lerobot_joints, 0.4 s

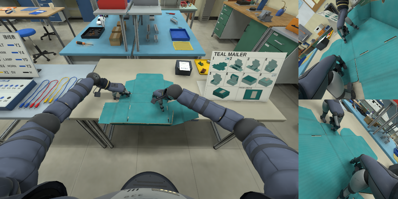R joints 52 26 -68 92 38 -61 31, 570 -31 12, 0 0 -100, 85 52 0, 73, tips 14 -13 122, 14 106 123, 6 44 75, -10 40 66, -22 39 60. L joints 50 33 -49 59 97 -68 -73, 612 203 0, 4 -13 -99, -22 97 -14, 27, tips 15 -18 106, 16 -75 107, 6 -44 75, -10 -40 66, -21 -39 59. Torso joints 680. Base. Head 2 50. Camera 122 3 587, 64 3 -77, 4 -100 0
{"right_j1.pos": 51.7, "right_j2.pos": 26.1, "right_j3.pos": -68.1, "right_j4.pos": 91.9, "right_j5.pos": 38.4, "right_j6.pos": -60.7, "right_j7.pos": 30.9, "right_grip.pos": 76, "right_thumb_x.pos": 13.8, "right_thumb_y.pos": -13.4, "right_thumb_z.pos": 122.1, "right_index_x.pos": 14.0, "right_index_y.pos": 105.8, "right_index_z.pos": 123.5, "right_middle_x.pos": 5.8, "right_middle_y.pos": 43.7, "right_middle_z.pos": 74.6, "right_ring_x.pos": -9.7, "right_ring_y.pos": 40.4, "right_ring_z.pos": 66.1, "right_little_x.pos": -21.5, "right_little_y.pos": 39.0, "right_little_z.pos": 59.7, "left_j1.pos": 50.4, "left_j2.pos": 33.4, "left_j3.pos": -48.8, "left_j4.pos": 58.7, "left_j5.pos": 96.9, "left_j6.pos": -68.0, "left_j7.pos": -72.9, "left_grip.pos": 28, "left_thumb_x.pos": 15.2, "left_thumb_y.pos": -17.7, "left_thumb_z.pos": 106.4, "left_index_x.pos": 16.3, "left_index_y.pos": -74.9, "left_index_z.pos": 107.4, "left_middle_x.pos": 6.1, "left_middle_y.pos": -43.8, "left_middle_z.pos": 74.6, "left_ring_x.pos": -10.1, "left_ring_y.pos": -40.1, "left_ring_z.pos": 66.4, "left_little_x.pos": -21.4, "left_little_y.pos": -39.2, "left_little_z.pos": 59.3, "t1.pos": 680.1, "forward.pos": 0.0, "left.pos": 0.0, "turn_left.pos": 0.0, "pan.pos": 2.4, "tilt.pos": 50.5}

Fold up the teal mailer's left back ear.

{"right_j1.pos": 51.3, "right_j2.pos": 25.9, "right_j3.pos": -68.6, "right_j4.pos": 90.4, "right_j5.pos": 38.9, "right_j6.pos": -60.3, "right_j7.pos": 30.3, "right_grip.pos": 72, "right_thumb_x.pos": 15.8, "right_thumb_y.pos": -11.3, "right_thumb_z.pos": 123.1, "right_index_x.pos": 16.0, "right_index_y.pos": 105.8, "right_index_z.pos": 123.5, "right_middle_x.pos": 6.0, "right_middle_y.pos": 43.7, "right_middle_z.pos": 74.8, "right_ring_x.pos": -9.8, "right_ring_y.pos": 40.4, "right_ring_z.pos": 66.1, "right_little_x.pos": -21.3, "right_little_y.pos": 39.0, "right_little_z.pos": 59.8, "left_j1.pos": 48.6, "left_j2.pos": 32.2, "left_j3.pos": -44.0, "left_j4.pos": 56.1, "left_j5.pos": 103.5, "left_j6.pos": -69.7, "left_j7.pos": -77.1, "left_grip.pos": 15, "left_thumb_x.pos": 17.5, "left_thumb_y.pos": -19.8, "left_thumb_z.pos": 106.4, "left_index_x.pos": 16.0, "left_index_y.pos": -74.8, "left_index_z.pos": 107.4, "left_middle_x.pos": 6.1, "left_middle_y.pos": -43.8, "left_middle_z.pos": 74.5, "left_ring_x.pos": -10.2, "left_ring_y.pos": -40.3, "left_ring_z.pos": 66.7, "left_little_x.pos": -21.3, "left_little_y.pos": -38.5, "left_little_z.pos": 60.0, "t1.pos": 678.8, "forward.pos": 0.0, "left.pos": 0.0, "turn_left.pos": 0.1, "pan.pos": 2.5, "tilt.pos": 50.5}
